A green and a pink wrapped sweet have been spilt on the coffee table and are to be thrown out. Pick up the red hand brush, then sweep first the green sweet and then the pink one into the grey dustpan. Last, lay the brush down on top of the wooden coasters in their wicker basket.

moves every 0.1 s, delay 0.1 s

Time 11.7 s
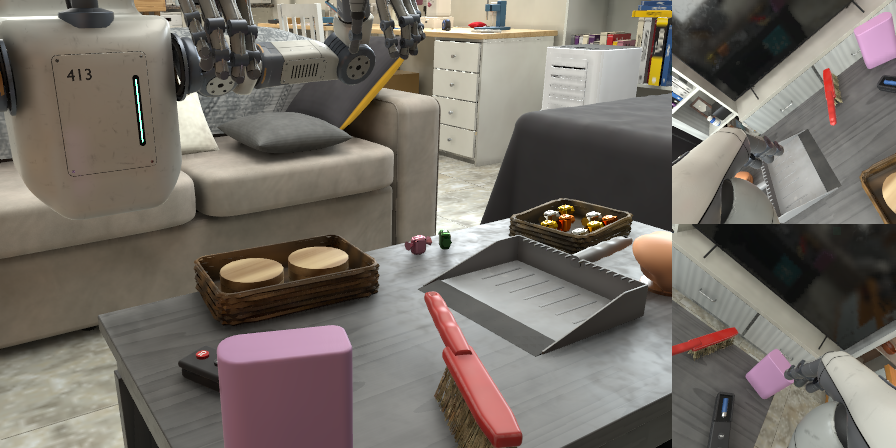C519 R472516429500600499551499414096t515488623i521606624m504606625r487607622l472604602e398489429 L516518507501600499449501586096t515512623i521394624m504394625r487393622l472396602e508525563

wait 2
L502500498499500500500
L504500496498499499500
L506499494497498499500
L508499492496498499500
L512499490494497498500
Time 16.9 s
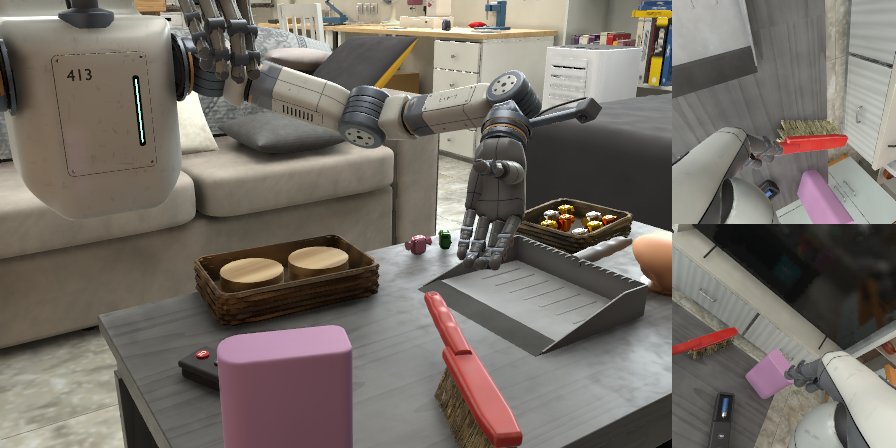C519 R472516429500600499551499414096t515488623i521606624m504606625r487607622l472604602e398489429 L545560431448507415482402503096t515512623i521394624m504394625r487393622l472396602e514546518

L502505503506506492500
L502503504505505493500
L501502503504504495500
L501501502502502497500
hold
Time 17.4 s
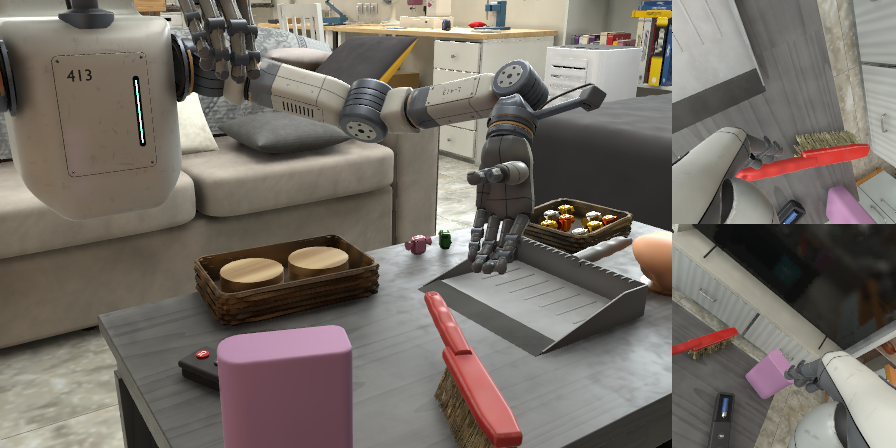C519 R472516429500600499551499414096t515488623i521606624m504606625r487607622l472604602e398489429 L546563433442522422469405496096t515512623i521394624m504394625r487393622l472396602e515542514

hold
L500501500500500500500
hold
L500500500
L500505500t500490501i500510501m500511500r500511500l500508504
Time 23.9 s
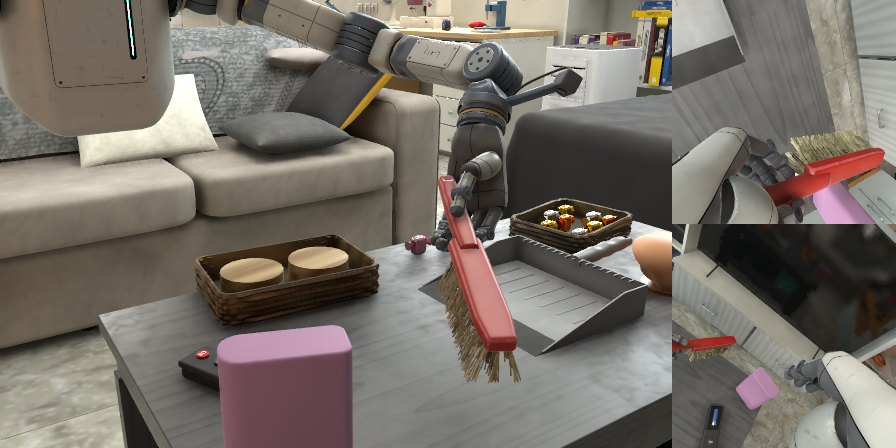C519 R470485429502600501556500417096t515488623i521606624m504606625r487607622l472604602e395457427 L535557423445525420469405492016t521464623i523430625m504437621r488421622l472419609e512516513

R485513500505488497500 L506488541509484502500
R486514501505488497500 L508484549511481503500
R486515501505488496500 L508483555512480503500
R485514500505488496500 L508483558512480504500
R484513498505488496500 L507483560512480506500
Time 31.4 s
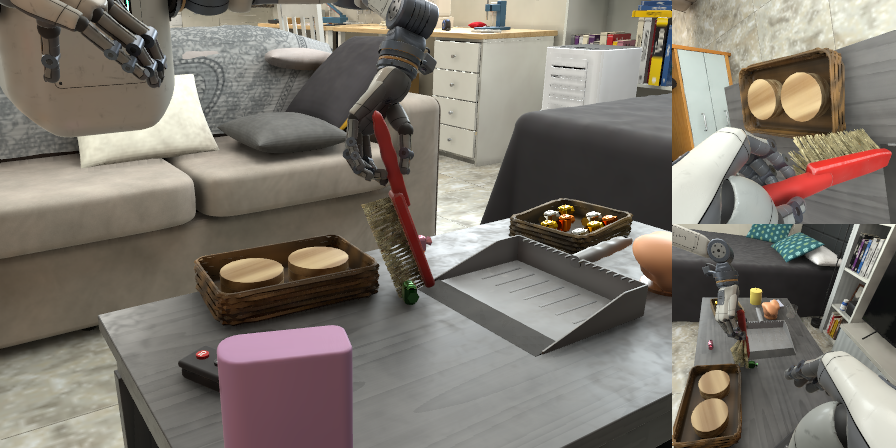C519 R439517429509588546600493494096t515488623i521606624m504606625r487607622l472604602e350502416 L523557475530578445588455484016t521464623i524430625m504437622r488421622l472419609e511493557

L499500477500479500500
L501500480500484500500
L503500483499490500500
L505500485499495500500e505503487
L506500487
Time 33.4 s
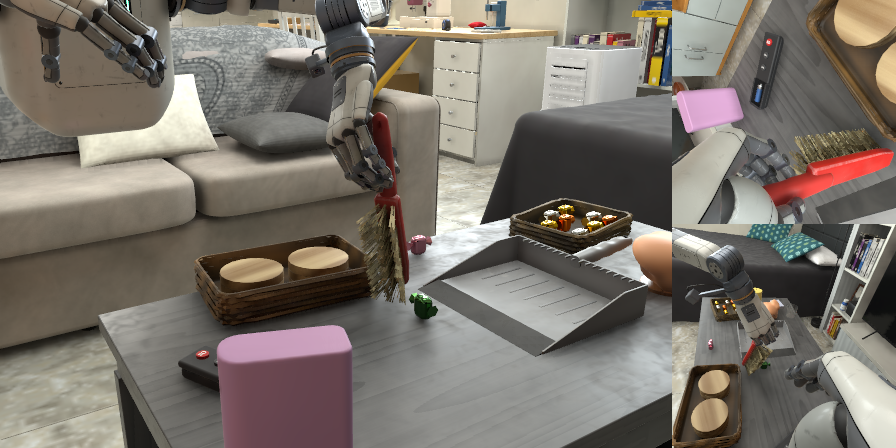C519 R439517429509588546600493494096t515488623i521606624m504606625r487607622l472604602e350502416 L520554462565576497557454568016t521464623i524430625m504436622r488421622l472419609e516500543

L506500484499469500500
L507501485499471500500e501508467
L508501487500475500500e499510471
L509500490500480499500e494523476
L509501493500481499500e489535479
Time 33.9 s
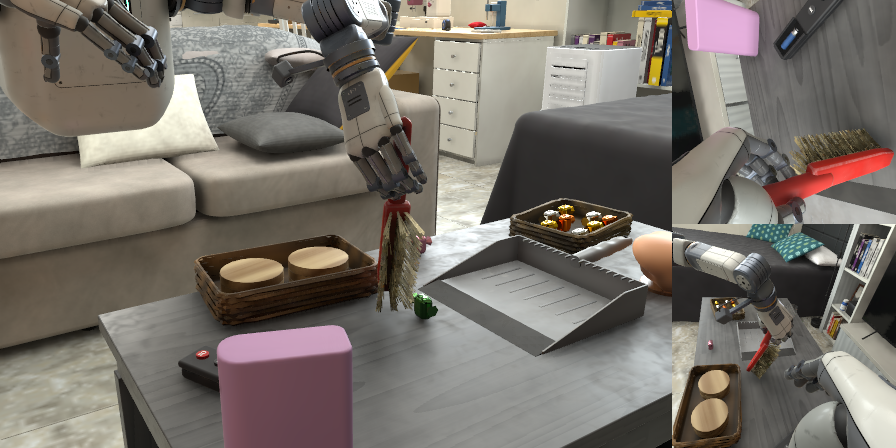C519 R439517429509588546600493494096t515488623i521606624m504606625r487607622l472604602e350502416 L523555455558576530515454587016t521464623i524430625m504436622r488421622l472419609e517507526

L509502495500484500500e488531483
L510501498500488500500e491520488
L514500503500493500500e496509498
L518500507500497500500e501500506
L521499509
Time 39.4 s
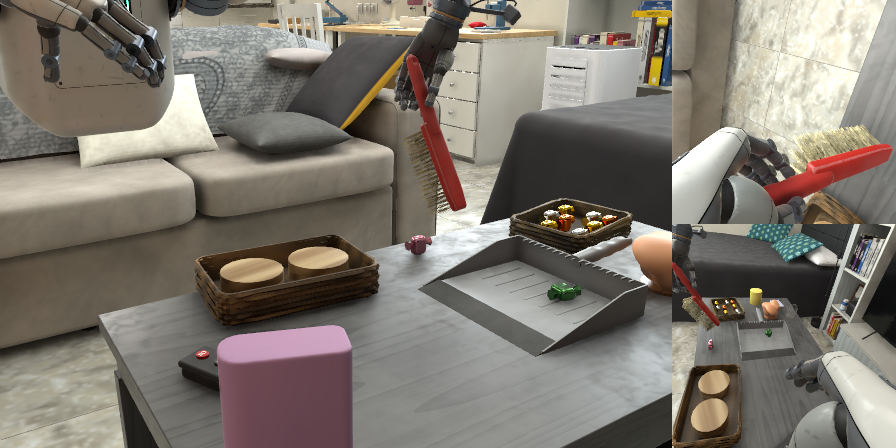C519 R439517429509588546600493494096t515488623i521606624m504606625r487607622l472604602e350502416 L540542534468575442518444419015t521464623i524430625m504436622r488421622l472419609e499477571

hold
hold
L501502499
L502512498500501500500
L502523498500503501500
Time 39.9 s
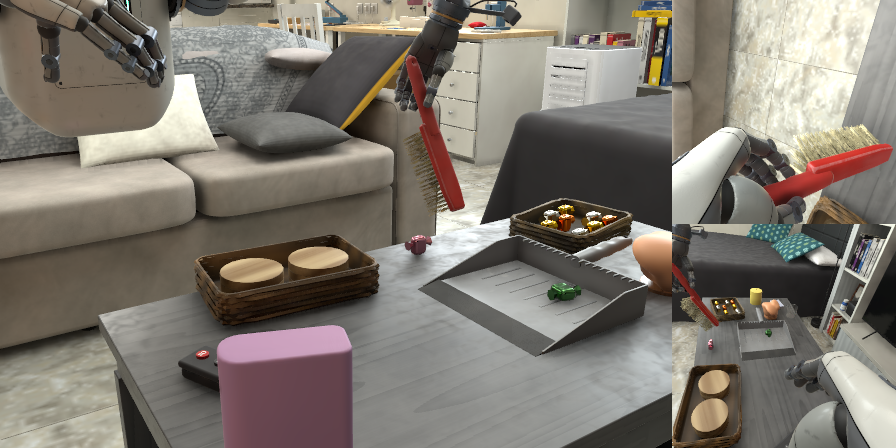C519 R439517429509588546600493494096t515488623i521606624m504606625r487607622l472604602e350502416 L540543535467575443514444418015t521464623i524430625m504436622r488421622l472419609e499477571

L503527498499503501500
L502525498499502500500
L498518496
L493510494501500500500
L490503492
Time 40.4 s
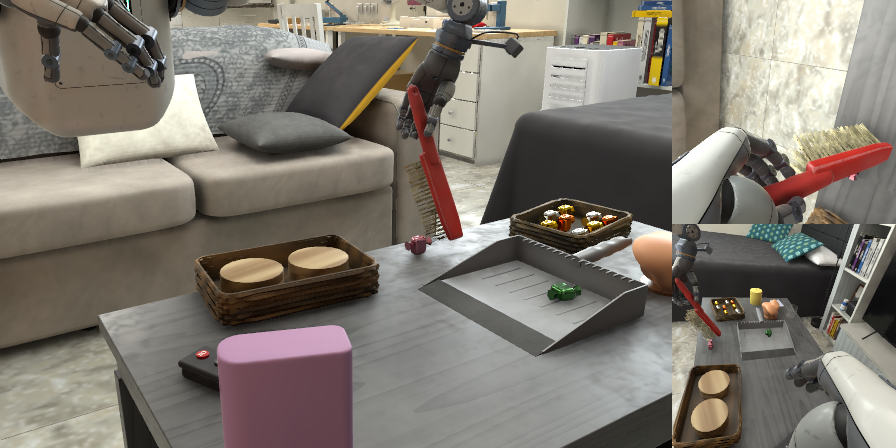C519 R439517429509588546600493494096t515488623i521606624m504606625r487607622l472604602e350502416 L540556533463574444512444418015t521464623i524430625m504436622r488421622l472419609e503481568

L488499491501499501500
L488498490501495501500
L487498490501491501500
L484498489501485501500
L481499487501480501500e491496509
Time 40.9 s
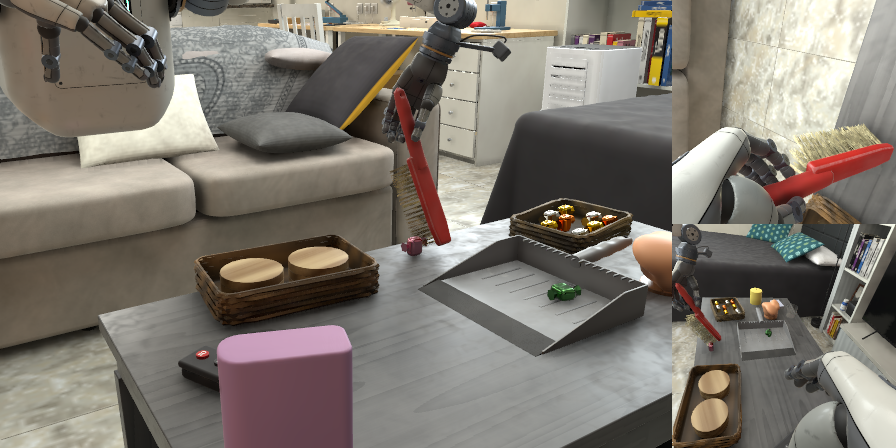C519 R439517429509588546600493494096t515488623i521606624m504606625r487607622l472604602e350502416 L533556528468575442521446418015t521464623i524430625m504436622r488421622l472419609e501479569

L480500485501477502500e490500511
L480500481501474502500e490499510
L481499479501473502500e491500509
L483498477500473502500e492501508
L486498476500473502500e495499504
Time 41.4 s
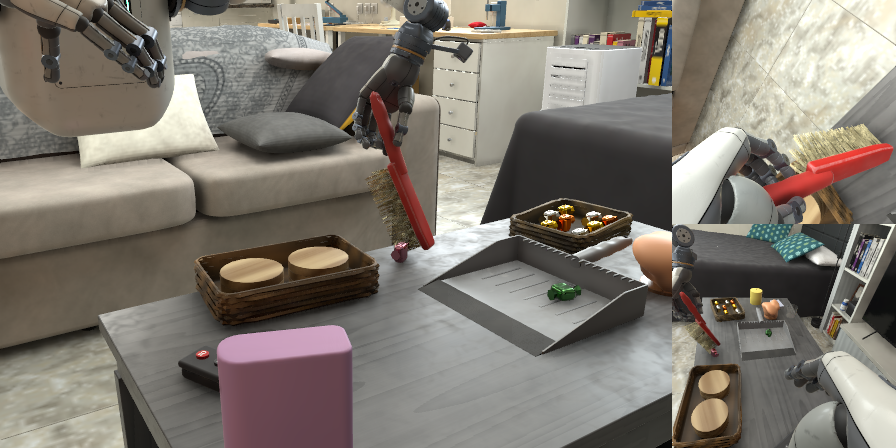C519 R439517429509588546600493494096t515488623i521606624m504606625r487607622l472604602e350502416 L524556518494576435557449436015t521464623i524430625m504436622r488421622l472419609e496478574

L488498475500473502500e497499502
L490498477500476502500e499501501
L494498478499479501500
L497499481499486501500
L500498482500491501500
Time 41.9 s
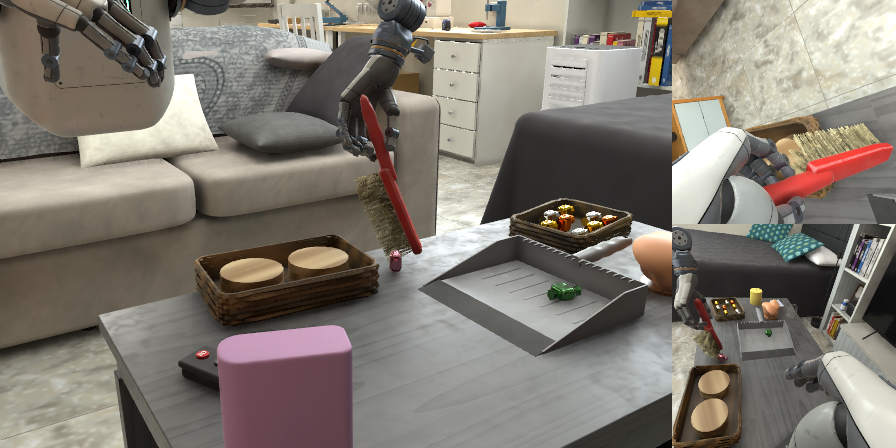C519 R439517429509588546600493494096t515488623i521606624m504606625r487607622l472604602e350502416 L520555506521576438581451467015t521464623i524430625m504436622r488421622l472419609e495478575

L502499480500496502500
L503501476
L502501476
L502499476499500501500
L502498477
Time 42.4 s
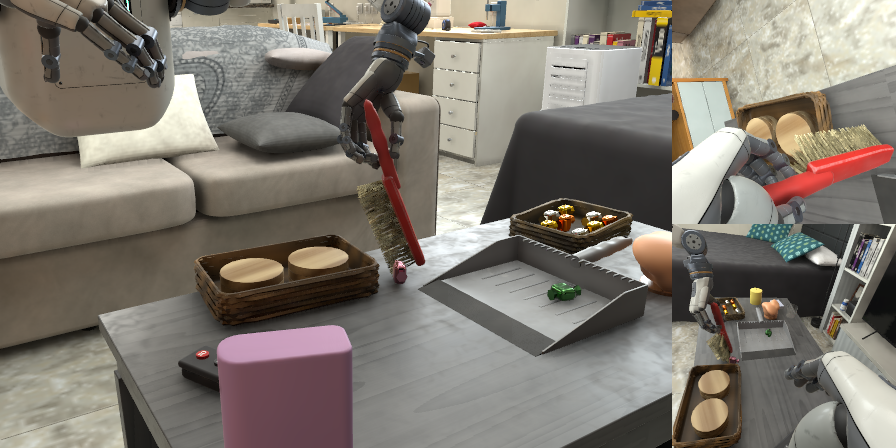C519 R439517429509588546600493494096t515488623i521606624m504606625r487607622l472604602e350502416 L521556494522576439584453471015t521464623i524430625m504436622r488421622l472419609e502483570

L503497476
L503497475
L503498476500500500500
L502499480500498500500
L501499482500494500500
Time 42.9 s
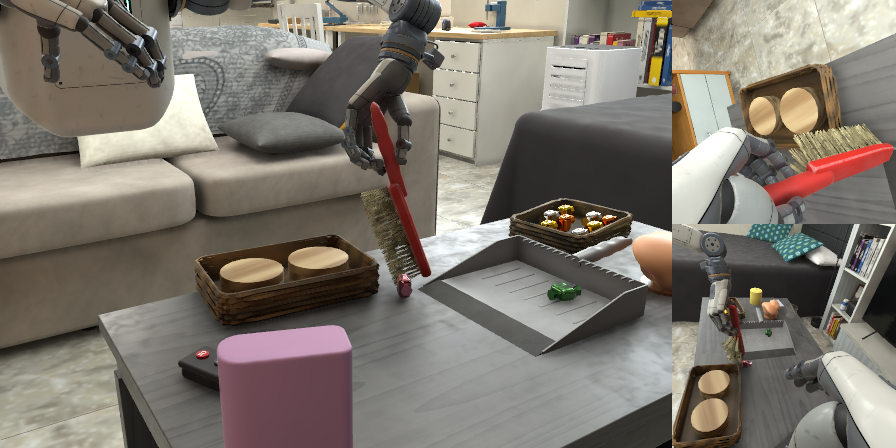C519 R439517429509588546600493494096t515488623i521606624m504606625r487607622l472604602e350502416 L523555481521576439584454472015t521464623i524430625m504436622r488421622l472419609e509490561

L499498481500488500500
L498498479499482500500
L498499478499479500500
L499499478500480500500
L502499480500484500500
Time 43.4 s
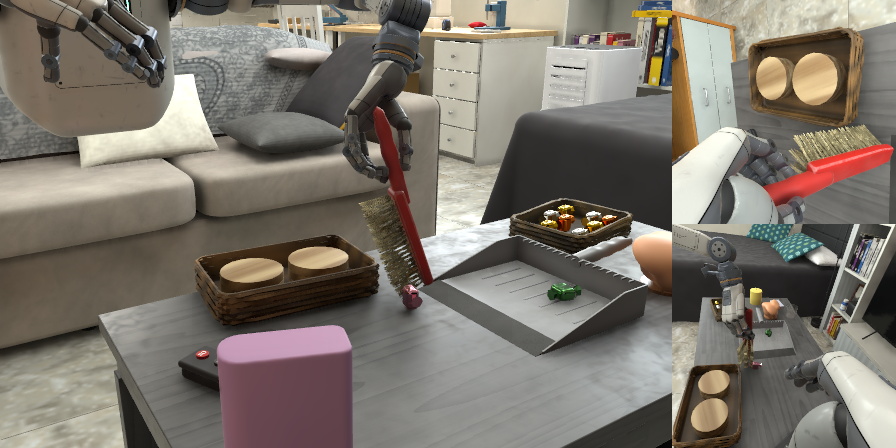C519 R439517429509588546600493494096t515488623i521606624m504606625r487607622l472604602e350502416 L523555470537576447589454497015t521464623i524430625m504436622r488421622l472419609e512494556

L505500483500490500500
L507500484500496500500
L507500483
L504499489
L501499497
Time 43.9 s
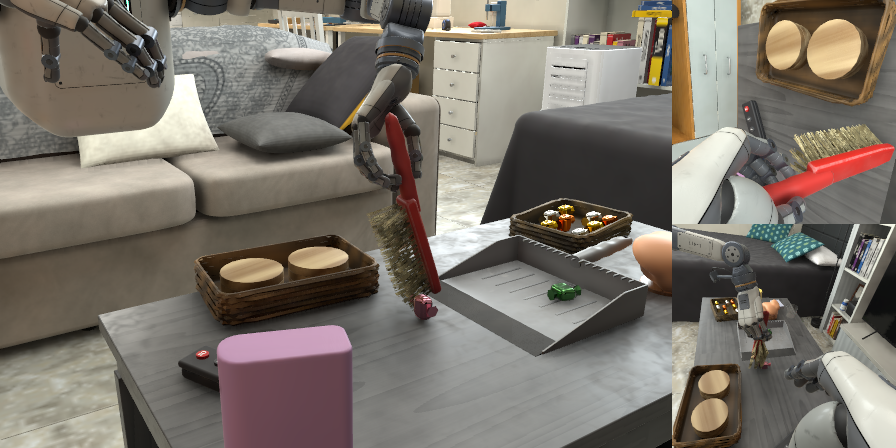C519 R439517429509588546600493494096t515488623i521606624m504606625r487607622l472604602e350502416 L526555461543577453589455508015t521464623i524430625m504436622r488421622l472419609e515499547

L500499500
hold
L499500500500498499500
L496500501500492499500
L493500502500485499500
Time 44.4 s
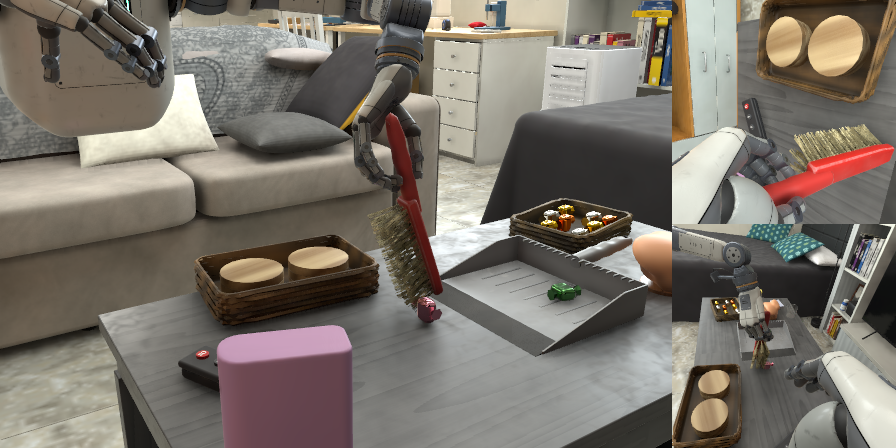C519 R439517429509588546600493494096t515488623i521606624m504606625r487607622l472604602e350502416 L526555460545576454588454511015t521464623i524430625m504436622r488421622l472419609e515500547

L490500501499479498500
L489500498499475498500
L490500494499472499500
L492500489500470500500
L494499485500470500500e506509473
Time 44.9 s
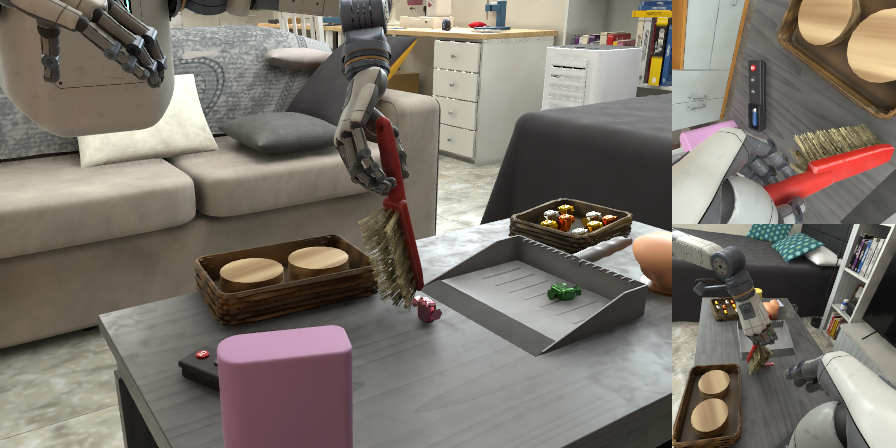C519 R439517429509588546600493494096t515488623i521606624m504606625r487607622l472604602e350502416 L522555460563574477574452547015t521464623i524430625m504436622r488421622l472419609e515500546

L497499483500470500500e505511467
L501499483500470500500
L503499482500470500500
L506499481500470500500
L509499483500470500500
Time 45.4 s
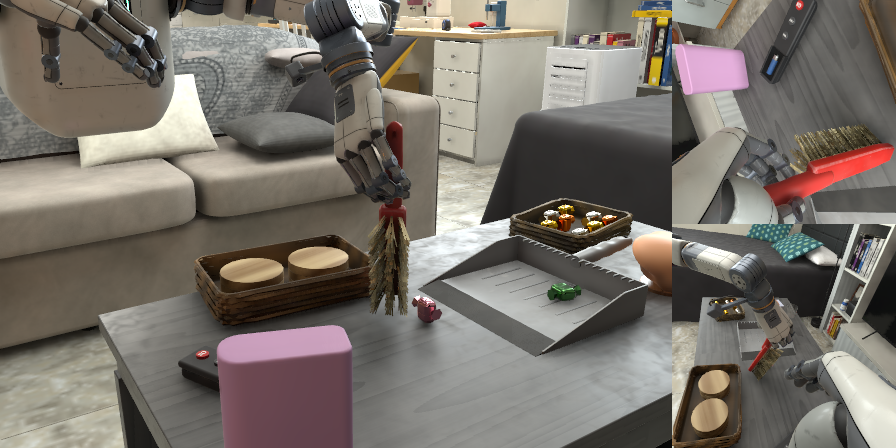C519 R439517429509588546600493494096t515488623i521606624m504606625r487607622l472604602e350502416 L521555453565574515537452580015t521464623i524430625m504436622r488421622l472419609e517507528

L513499485499471499500
L515499486499472499500e489519469
L513500489500477500500e485527473
L510502494501482501500e486524480
L511501500500490500500e493512492
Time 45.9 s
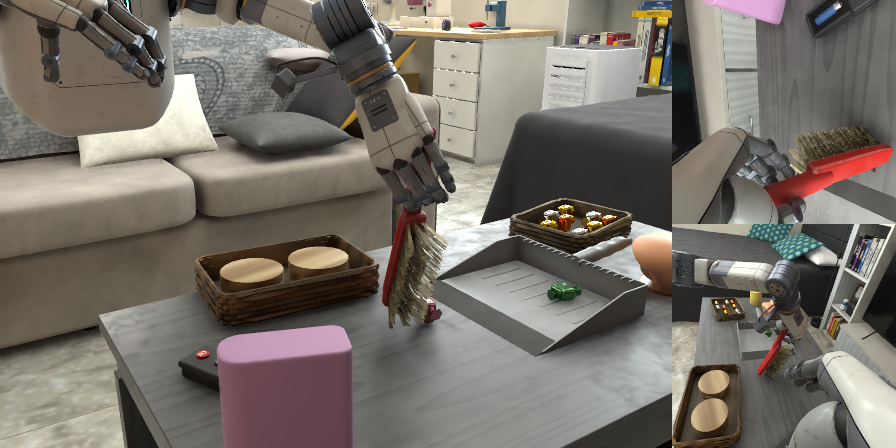C519 R439517429509588546600493494096t515488623i521606624m504606625r487607622l472604602e350502416 L527555447550575544494452588015t521464623i524430625m504436622r488421622l472419609e512516511

L514500505500496499500
L517499509
L518500510
L518500511
L519499510
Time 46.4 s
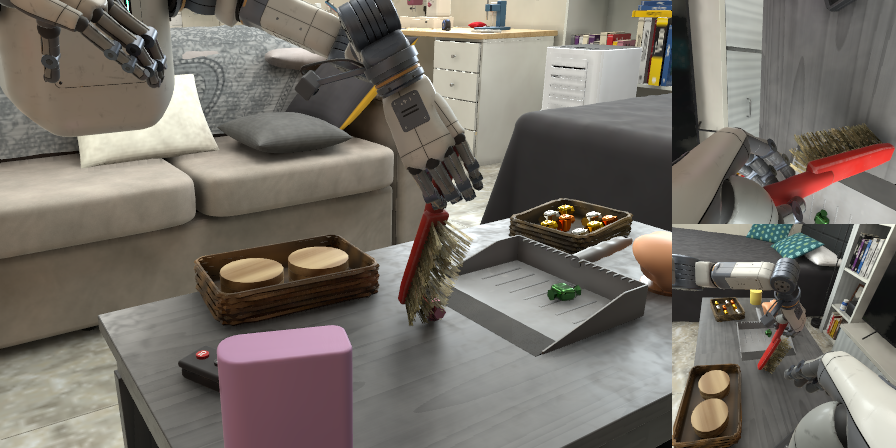C519 R439517429509588546600493494096t515488623i521606624m504606625r487607622l472604602e350502416 L536556450547574548487452587015t521464623i524430625m504436622r488421622l472419609e511518511

L519499510
L519500509
L518500509
L517499509
L517498509
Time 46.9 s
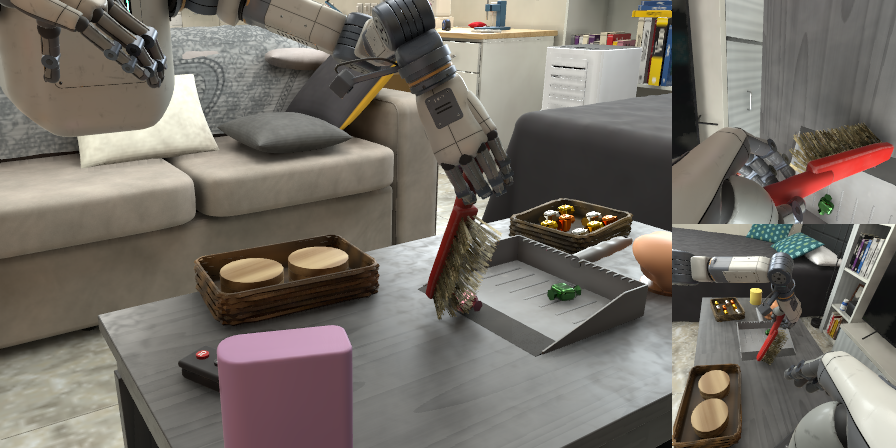C519 R439517429509588546600493494096t515488623i521606624m504606625r487607622l472604602e350502416 L546556456547574548488452587015t521464623i524430625m504436622r488421622l472419609e513517516

L518498509
L521497510
L523496511
L524497513
L524498514
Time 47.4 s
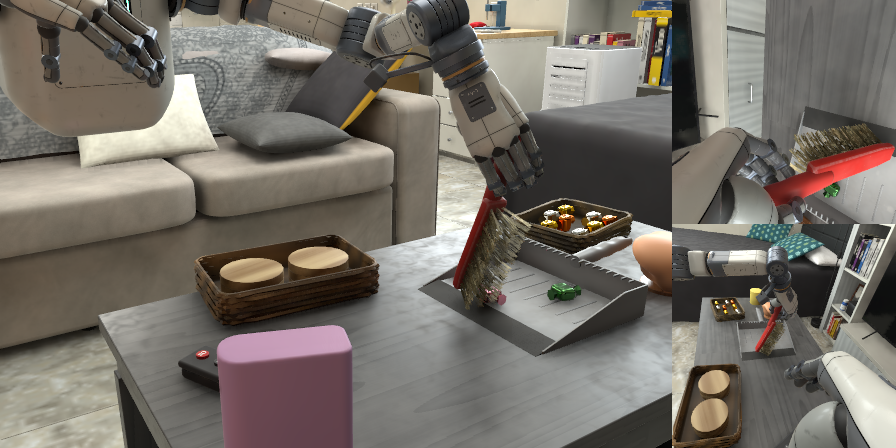C519 R439517429509588546600493494096t515488623i521606624m504606625r487607622l472604602e350502416 L557555461547574548488452587015t521464623i524430625m504436622r488421622l472419609e514515520

L524499513
L524499513
L523499513
L520498512
L510493506
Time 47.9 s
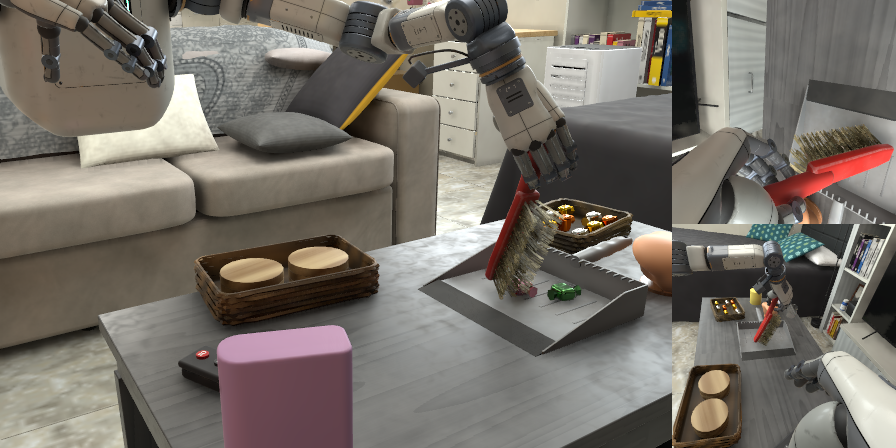C519 R439517429509588546600493494096t515488623i521606624m504606625r487607622l472604602e350502416 L570555469547574548488452587015t521464623i524430625m504436622r488421622l472419609e515512522

L499486499
L491476495
L487470495500502500500
L487472495500506500500
L488478494501511500500
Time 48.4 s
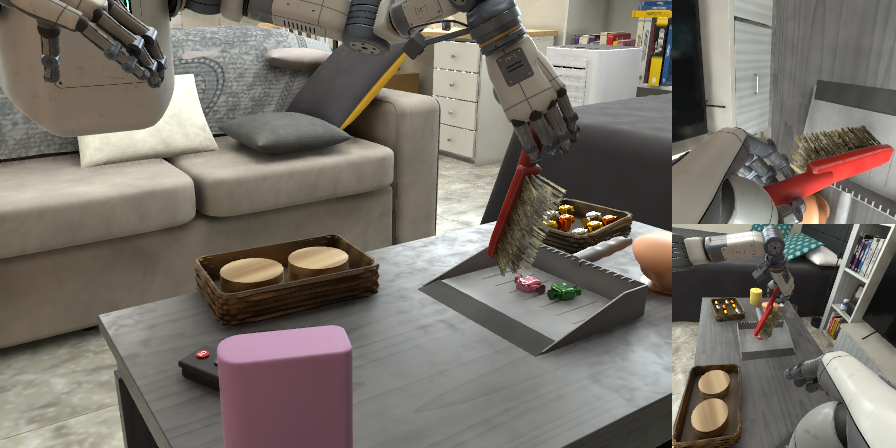C519 R439517429509588546600493494096t515488623i521606624m504606625r487607622l472604602e350502416 L568544468549574546490453587015t521464623i524430625m504436622r488421622l472419609e516509522

L488481493501517501500
L487481493500521501500
L488484494500519500500
L490489496500513500500
L494494498500507500500
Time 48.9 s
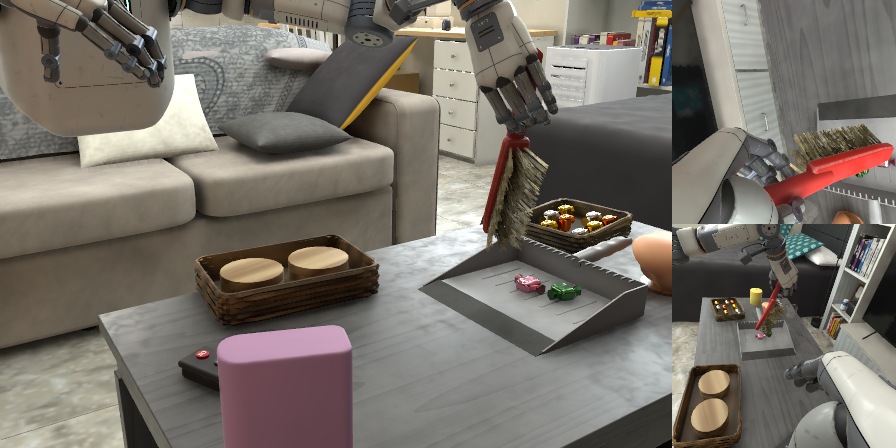C519 R439517429509588546600493494096t515488623i521606624m504606625r487607622l472604602e350502416 L562534463561574529518452586015t521464623i524430625m504436622r488421622l472419609e517507526

hold
hold
hold
L497498500501507501500
L494496500502515500500
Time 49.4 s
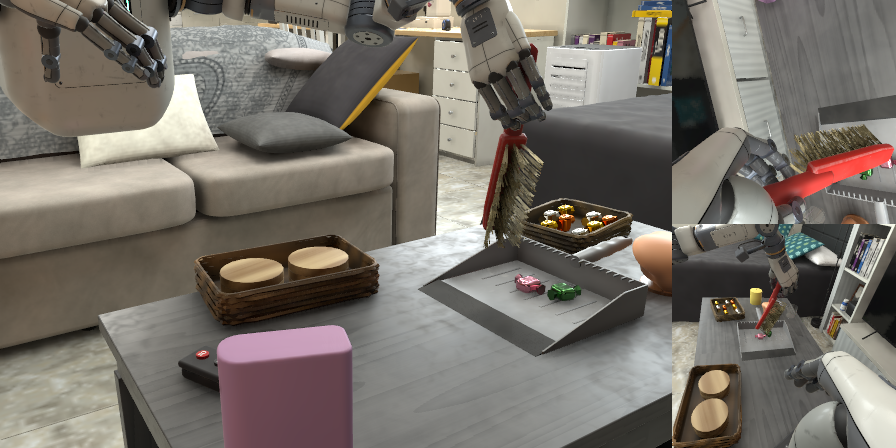C519 R439517429509588546600493494096t515488623i521606624m504606625r487607622l472604602e350502416 L561534463562574526522452585015t521464623i524430625m504436622r488421622l472419609e517506527

L491494501502522500500
L488494501502528500500
L487494503502532499500
L486495505503535499500
L486498508504535498500
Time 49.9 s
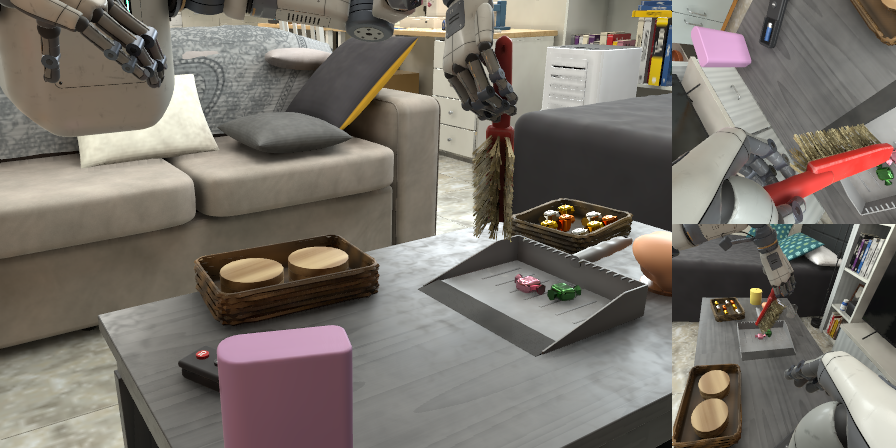C519 R439517429509588546600493494096t515488623i521606624m504606625r487607622l472604602e350502416 L556531463568573495559449562015t521464623i524430625m504436622r488421622l472419609e517505533

L486500509505534497500
L487501512505534496500
L489502513504534496500
L491504513504534494500
L492506513503535493500
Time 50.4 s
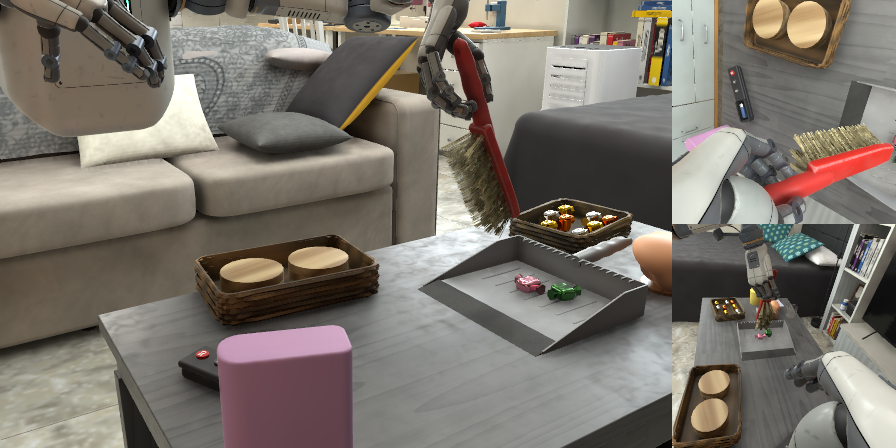C519 R439517429509588546600493494096t515488623i521606624m504606625r487607622l472604602e350502416 L549531467558570459580441511015t521464623i524430625m504436622r488421622l472419609e516502542

L493507512502534493500
L493508511502534492500
L494510510501533491500
L495512509499534490500
L495513507498534490500
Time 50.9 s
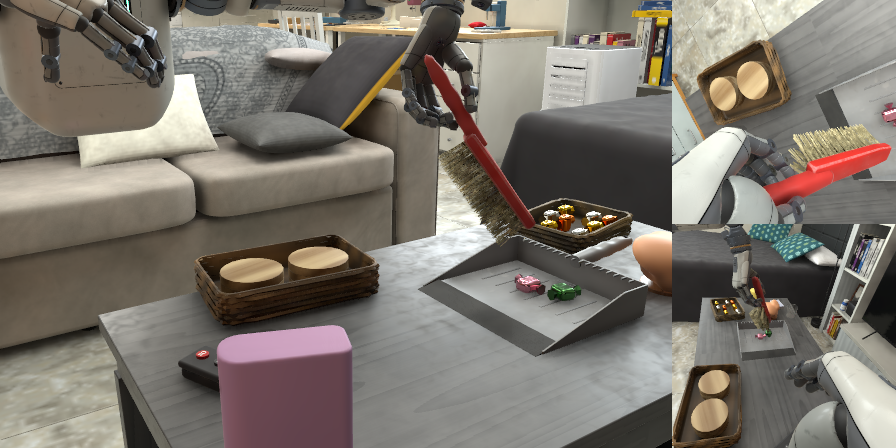C519 R439517429509588546600493494096t515488623i521606624m504606625r487607622l472604602e350502416 L544536471532565431561430463015t521464623i524430625m504436622r488421622l472419609e513497551

L495514505497534490500
L494515504495534490500
L494515503494533491500
L493515502492533491500
L491516501491534492500
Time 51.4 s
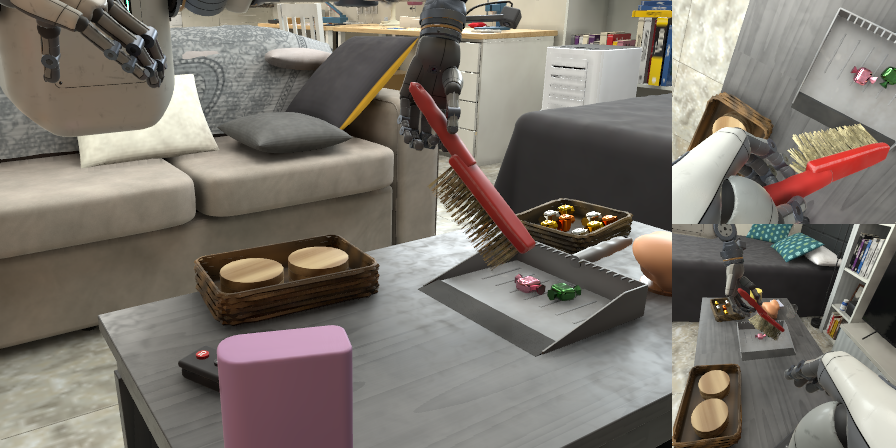C519 R439517429509588546600493494096t515488623i521606624m504606625r487607622l472604602e350502416 L539544473493555417517419444015t522464623i524430625m504437622r488421622l472419609e511493556

L487517501490534493500
L484517500489534494500
L482517503487533495500
L480517505487532496500
L478517508486532498500
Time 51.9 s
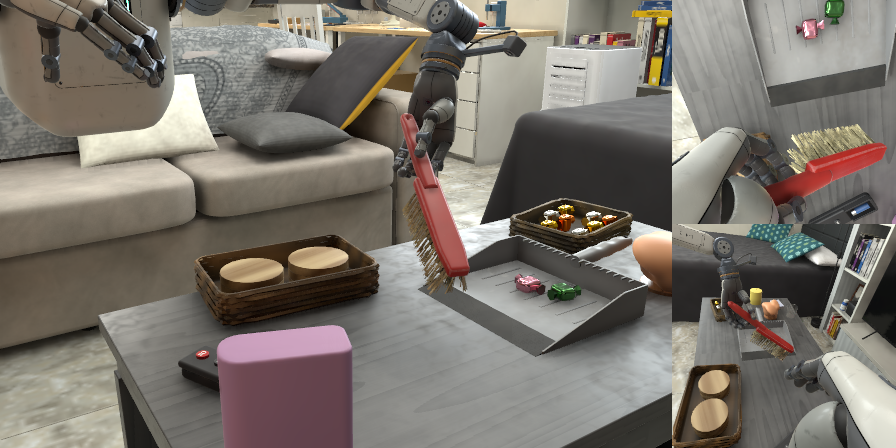C519 R439517429509588546600493494096t515488623i521606624m504606625r487607622l472604602e350502416 L529553474448541425478409465015t522464623i524430625m504437622r488421622l472419609e511493557

L476517510485533500500
L476517514485533502500
L477517518486532503500
L478517524486532505500
L477516528486532507500
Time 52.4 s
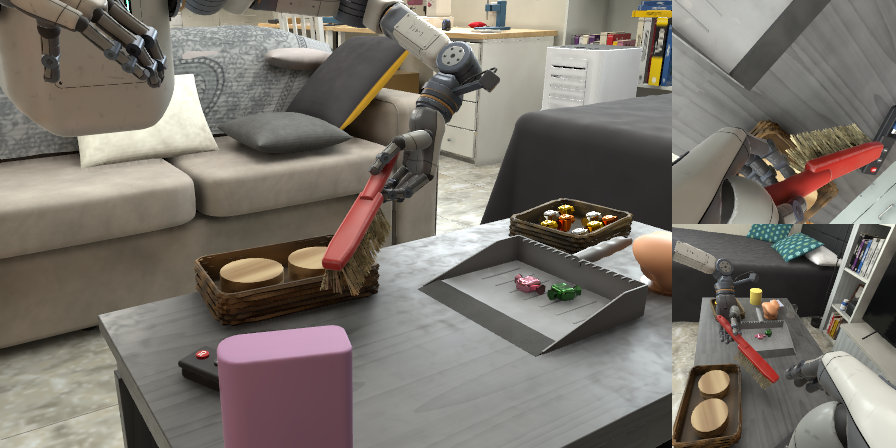C519 R439517429509588546600493494096t515488623i521606624m504606625r487607622l472604602e350502416 L515561484411523460472404507015t522464623i523429625m504437621r488421622l472419609e512500555

L479514528488529507500
L482511525490524507500
L486509519493518505500e501511492
L490507512495512504500e501505494
L495503506497506502500e501505496
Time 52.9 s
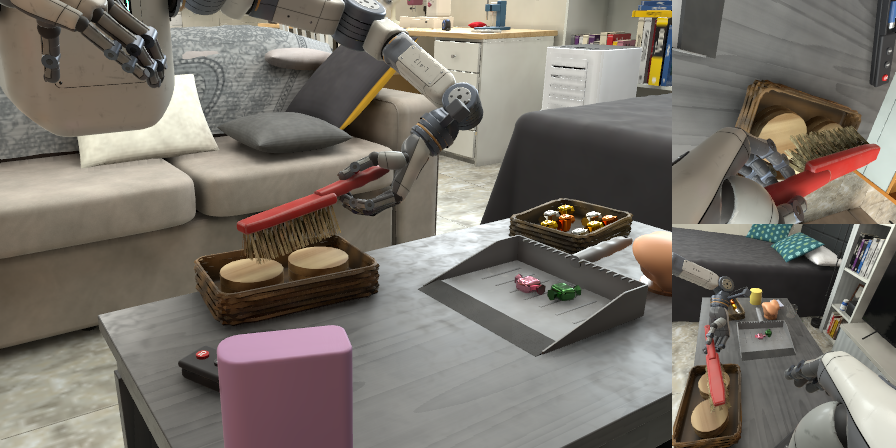C519 R439517429509588546600493494096t515488623i521606624m504606625r487607622l472604602e350502416 L505568499400508501492406532015t522464623i523429625m504437621r488421622l472419609e512509550

Le500503499
hold
hold
L498505498501500499500
L495511496502500498500
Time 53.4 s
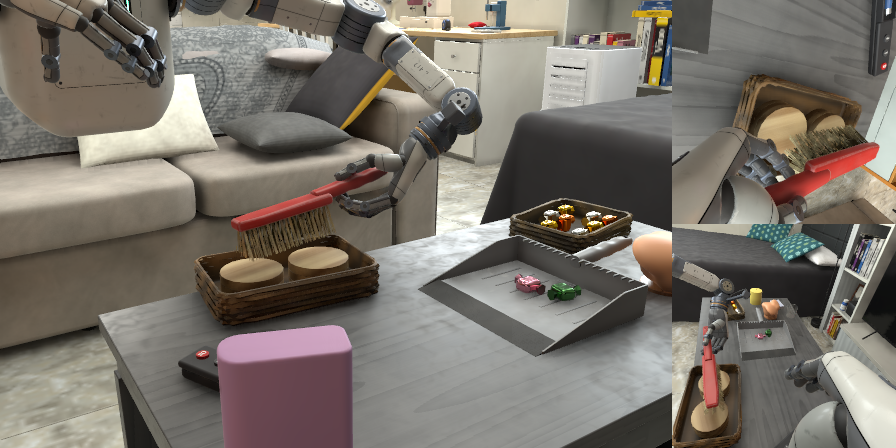C519 R439517429509588546600493494096t515488623i521606624m504606625r487607622l472604602e350502416 L504568500400508504494406533015t522464623i523429625m504437621r488421622l472419609e512510549

L496513497503500497500
L499512499503501497500
L500511501502502497500
L501510502502503497500
L503509503503503497500
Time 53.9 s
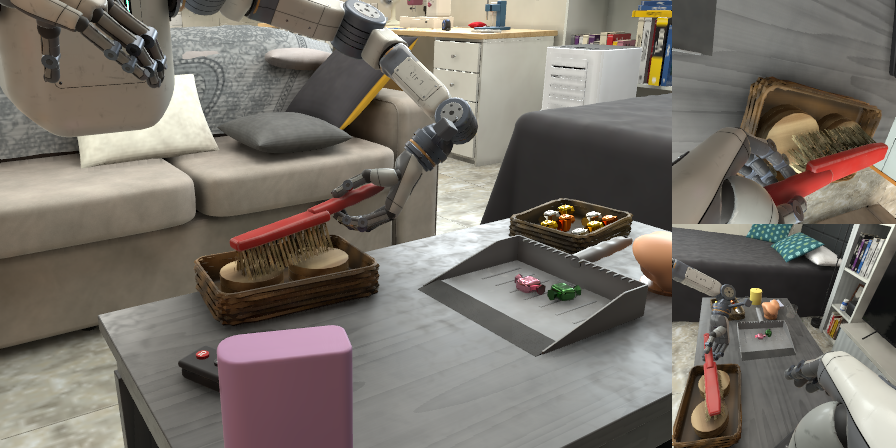C519 R439517429509588546600493494096t515488623i521606624m504606625r487607622l472604602e350502416 L503575499401513507489405529015t522463623i524430625m504437622r488421622l472419609e512512548

L503508502503503497500
L502508502502502496500
L502507502502502496500
L501504501
hold
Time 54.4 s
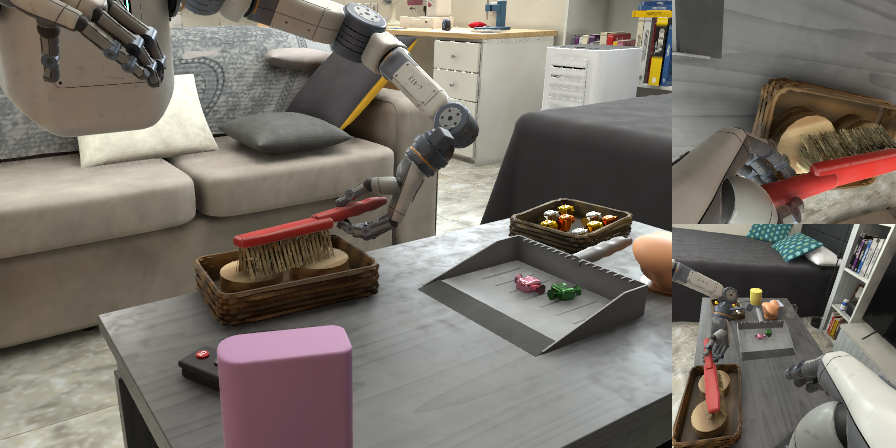C519 R439517429509588546600493494096t515488623i521606624m504606625r487607622l472604602e350502416 L504579500402519512485404525016t519463623i524431625m504434623r488421622l472419609e512514546

hold
Lt498495498i501493500m500495500
Lt494520501i500492500m500494499
Lt495522501i500493499m501494498
Lt496525501i500492499m501494498
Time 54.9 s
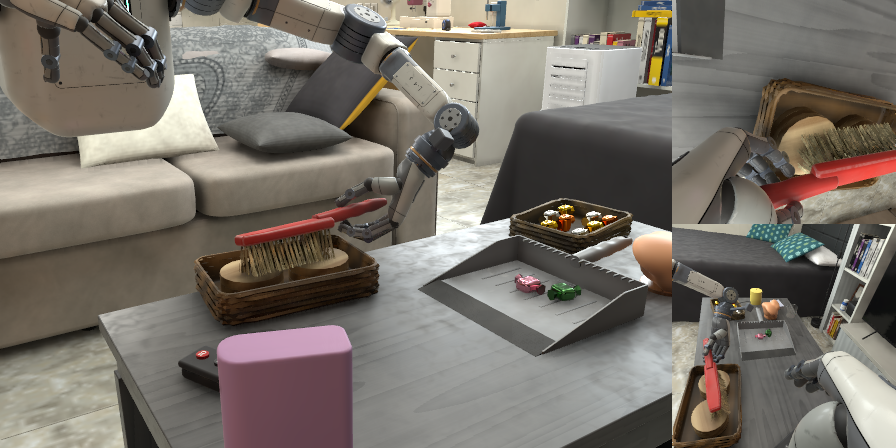C519 R439517429509588546600493494096t515488623i521606624m504606625r487607622l472604602e350502416 L504580500403519512485404525028t516471623i525425625m504430622r488421622l472419609e512514546

Lt498514500i499497500m500490501
Lt498504500i498499501m499494503
Lt499499500i497502501m499498502
Lm500501502
Lt499499500
